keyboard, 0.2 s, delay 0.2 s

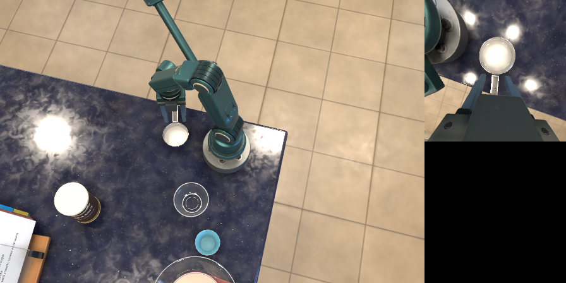R -125 1176 520, 1 99 -14, -100 0 -4, 44. Camera 1237, -1 94 35, 100 1 0

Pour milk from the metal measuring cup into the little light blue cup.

> f6 s1
